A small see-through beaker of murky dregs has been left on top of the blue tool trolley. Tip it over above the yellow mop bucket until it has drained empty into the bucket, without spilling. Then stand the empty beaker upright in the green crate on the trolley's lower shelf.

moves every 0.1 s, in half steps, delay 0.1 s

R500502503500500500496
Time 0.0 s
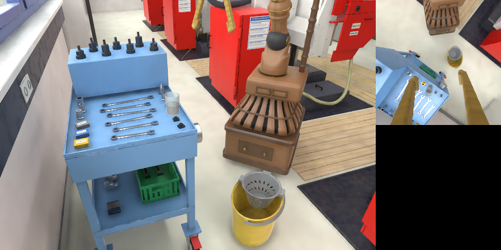C531 R525564547500600501590500456140

R498500501501498502500
R497502502501494504492
R494502499501488509500
R494504495504482512490
R493508493506476518500
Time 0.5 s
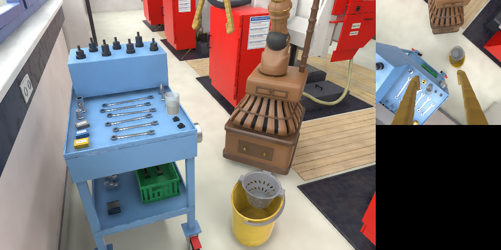C531 R524564546495600502592505462131

R487512492509468523496
R487514489512462526500
R485518486513460528496
R488518487513460528500
R486522488513460525496
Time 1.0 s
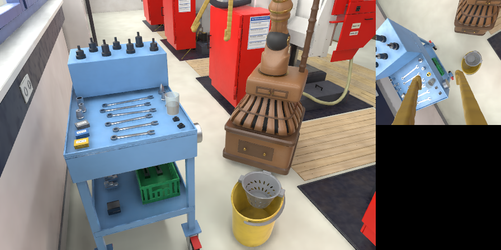C531 R521568542472596507596528495120

R485522489515458524500
R485524486518458524496
R486526488518458521500
R485528486518458521496
R485530486518460521500
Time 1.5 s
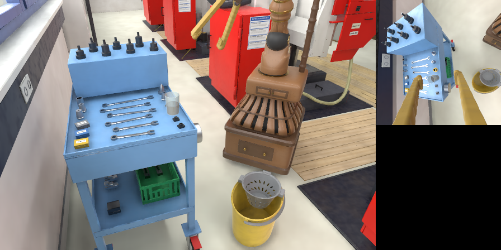C531 R517576538448585506579546542108

R487532485520460520496
R485534486521458519500
R483534487520458518496
R482536486522458516500
R481538484522458516496
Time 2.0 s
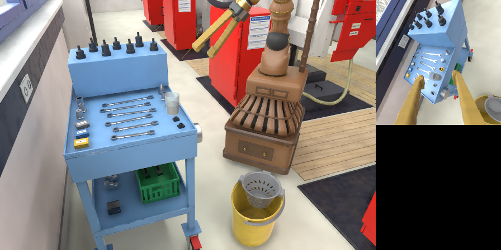C531 R513584533434575500551545574101

R481542484522458516500
R481544484523458515500
R478544484525458514500
R475546483524458512500
R474554482524460512500
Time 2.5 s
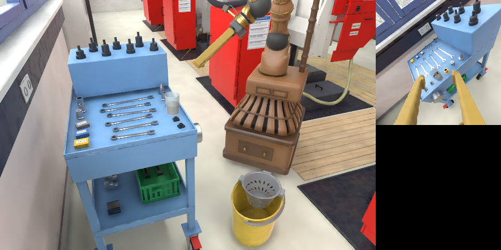C531 R507596528427567489511528595097

R473558480524460512503
R470558482523462511500
R467558485520468508500
R468552486516474505500
R469546488514480505503
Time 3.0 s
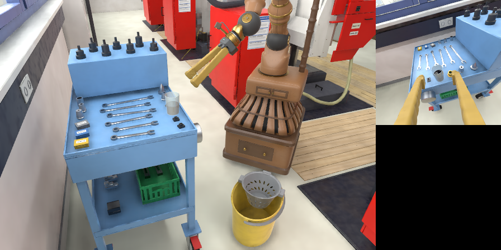C531 R499611522426564478476506597097

R475534493508488504503
R483522497504494502503
R490510500501496502503
R496506501500498500496
hold
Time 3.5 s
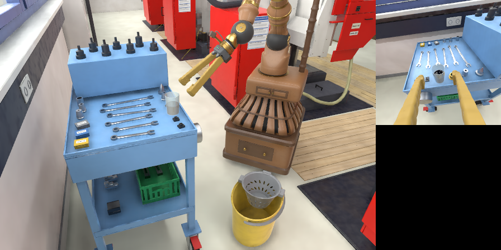C531 R494618520427564476468499595101

hold
R498500504500500500505
hold
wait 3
R501502504
R499502506
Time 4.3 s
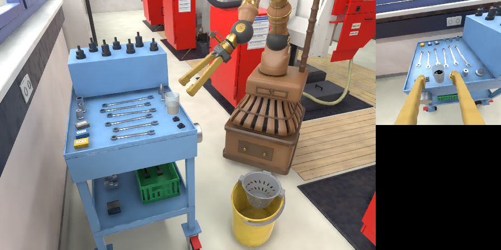C531 R494618520427564476468499595096

R499502506
hold
hold
hold
R494504502
R487510499498500501503
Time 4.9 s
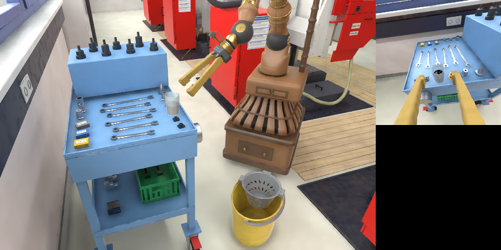C531 R494618521427564476468499595096

R475522496
R464532494500500500495
R459538491
R457538489500500500490
R460534489
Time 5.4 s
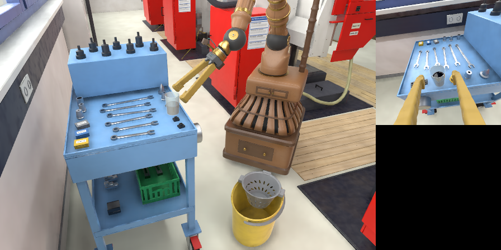C531 R486626518427564476468499595099

R465530493498500501488
R473524493
R479518495
R487512499
R491508501
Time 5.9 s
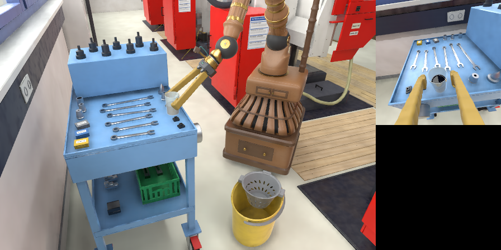C531 R478632516427564476468499595086

hold
hold
hold
R500500503500500500460
R500500503500500500460
R500500503499500498460
